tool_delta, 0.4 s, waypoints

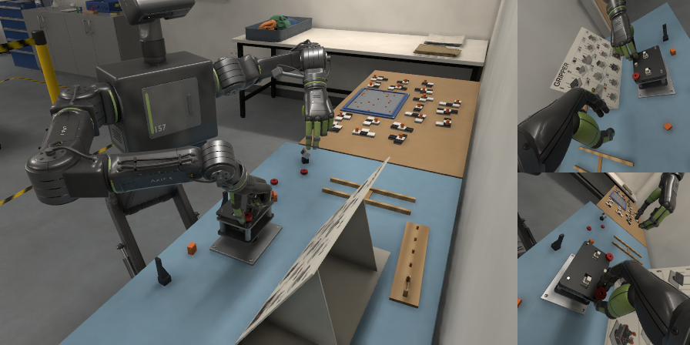R -37 543 751, 0 100 1, 57 0 82, 21, tips 15 28 124, 24 65 125, 6 64 126, -10 40 66, -22 39 60. L 135 459 972, 1 100 -1, -2 1 100, 30, tips 16 -24 124, 23 -69 126, 6 -69 126, -9 -40 66, -21 -39 60. Base. Camera 673, -1 50 87, 100 2 0

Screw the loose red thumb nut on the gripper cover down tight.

R501500501500500497484t500504499i500496500m500496499r500500500l500500500 L501500499500500500499t500499500i500500500m500500500r500501499l500500499 B500500500
